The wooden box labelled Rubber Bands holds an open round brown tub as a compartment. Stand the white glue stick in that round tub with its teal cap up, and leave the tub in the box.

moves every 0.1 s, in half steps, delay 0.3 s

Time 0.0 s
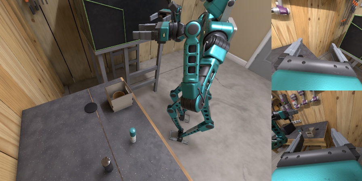C547 R532582483430507429430509571094e596641552 L500562393403509523524511597094e562622346

hold
L500502498
L499504494500498498500
L500512484501494494500
L500524470504490487500
L500538454506486483500
L498550440505482479500
L499556432507478475500
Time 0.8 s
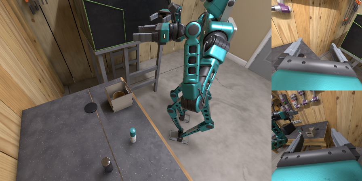C547 R532582483430507429430509571094e596641552 L500564390403512520521509597094e563622346

L498558428508478473496
L500556429506478473500
L500558429506476471493
L500558429506476473500e536496481
L502558429506478473497e545492474
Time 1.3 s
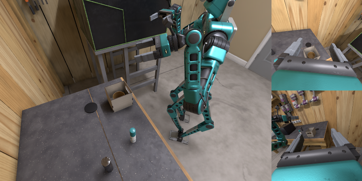C547 R532582483430507429430509571094e596641552 L500578373406533504504500600093e567628347

L502556429506478473500e539488476
L502556429508476473497e533486479
L503556431506476473500e533484477
L505558431506478473500e531482480
L505556431506478473500e522484485
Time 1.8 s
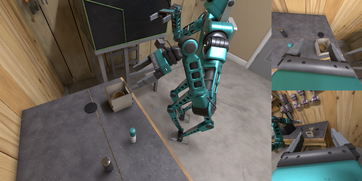C547 R532582483430507429430509571094e596641552 L500594353418556488482495598081e576628343

L505556433506478473495e520478483
L505556433506478473500e518474481
L505554433507478475497
L504546443505480477500
L504538455505484481497
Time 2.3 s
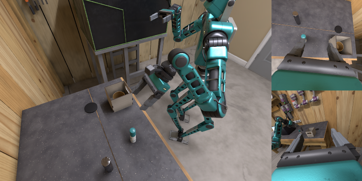C547 R532582483430507429430509571094e596641552 L501610334439576477461496592076e583623338

L504524467502488488500
L502512482501494494500
L501506494
hold
hold
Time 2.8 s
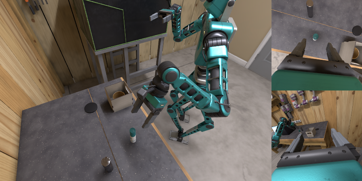C547 R532582483430507429430509571094e596641552 L502620321457586473447500585070e584619336

L498500500500500500493
L496506499
L493514495500500500486
L484532488
L475548481500500500490
L471556480
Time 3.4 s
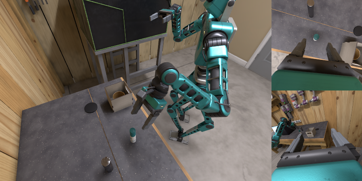C547 R532582483430507429430509571094e596641552 L502621321457587473447500585069e584618336

L473552481
L482536486
L489520493
hold
hold
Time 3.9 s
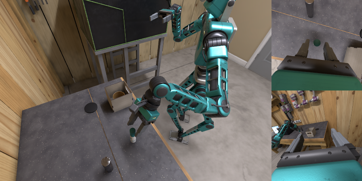C547 R532582483430507429430509571094e596641552 L496633316458587474447500585050e584620336

L500500500500500500460
L500500500500500500460
L500500500500500500460
L500500500500500500462
hold
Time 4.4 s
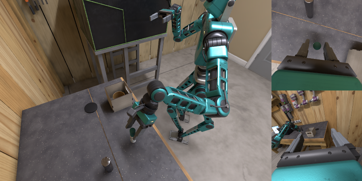C547 R532582483430507429430509571094e596641552 L495636315458587473447500585047e584620336

hold
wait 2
L500496500
L500486500
L500464500
L499444504
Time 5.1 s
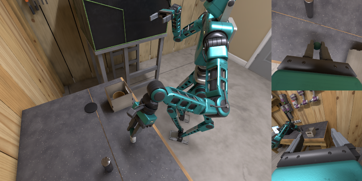C547 R532582483430507429430509571094e596641552 L495636315458587473447500585023e584620336

L494424515
L490410528500502500500
L482414547500506500500
L477426566500508500500
L471442581500508500500
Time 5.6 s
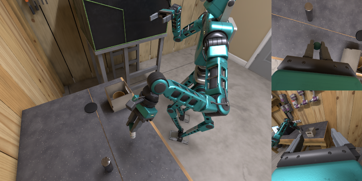C547 R532582483430507429430509571094e596641552 L494624317458587474447500585023e580614335

L468456589500508500500
L467472595500510500500
L465484598502512502500
L463494600502512502500
L463500600502510500500e471412524
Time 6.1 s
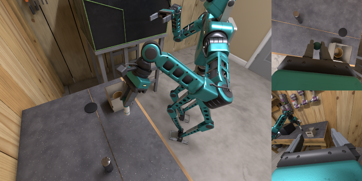C547 R532582483430507429430509571094e596641552 L487606335456587475452501588023e573595333

L465504598502510500500
L466508591502510502500
L475516570500508502500
L484524547500506500500
L491520521
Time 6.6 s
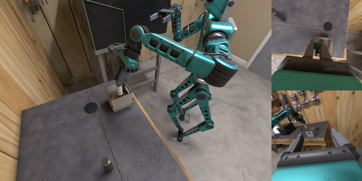C547 R532582483430507429430509571094e596641552 L478604362454587480461501592023e566570338

L497510506
L500504500
L500502500
hold
hold
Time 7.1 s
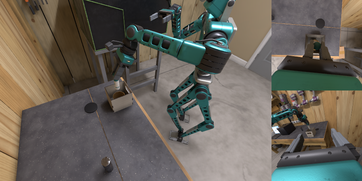C547 R532582483430507429430509571094e596641552 L474608373453587482465501594023e561564343

L500502500
L500508500
L500522500
L500536500
L500552498
L502566498
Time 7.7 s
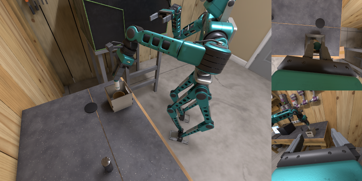C547 R532582483430507429430509571094e596641552 L474609373453587482465500594023e561564343

L502572498
L500568500
L500558500
L500542500e495520497
L500526500e499514496
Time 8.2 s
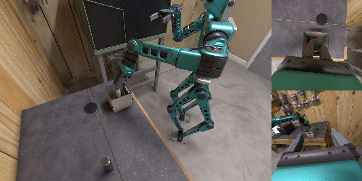C547 R532582483430507429430509571094e596641552 L474624373453587482465501594023e560568342

L502512500e498504500
L500502500
L500502500
hold
hold
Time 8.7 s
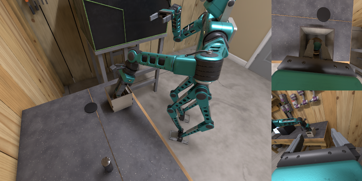C547 R532582483430507429430509571094e596641552 L474634373453586482465500594023e559571342

L500502500500500500517
hold
hold
hold
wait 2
L500496500
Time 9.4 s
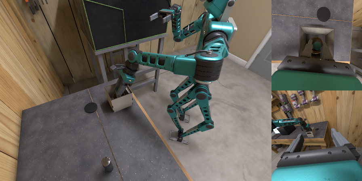C547 R532582483430507429430509571094e596641552 L474634373453586482465501594036e559572342

L502488502
L511468505
L519442507
L525424509
L528416510
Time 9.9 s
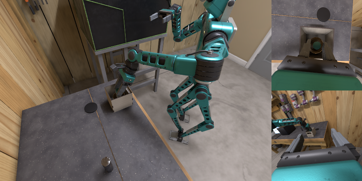C547 R532582483430507429430509571094e596641552 L474632373453587482465501594040e559571341

L526416511500500500513
L526418511
L521436507500500498520
L513460504
L504482501
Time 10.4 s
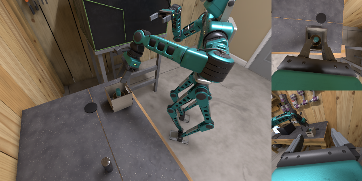C547 R532582483430507429430509571094e596641552 L481611376453586482465500594040e564569339

hold
L500498500
hold
hold
hold
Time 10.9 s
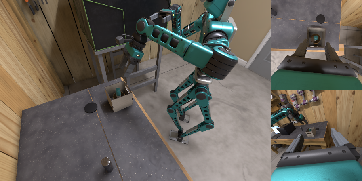C547 R532582483430507429430509571094e596641552 L484603376453587482465500594060e565567339

hold
hold
hold
hold
hold
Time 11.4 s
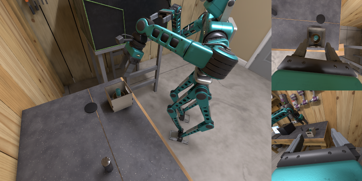C547 R532582483430507429430509571094e596641552 L484603376453587482465500594060e565566339

hold
hold
hold
hold
hold
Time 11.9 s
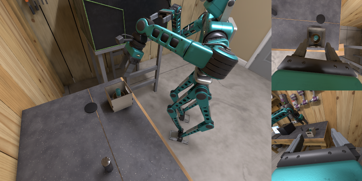C547 R532582483430507429430509571094e596641552 L484603377453587482465500594060e565566339

done
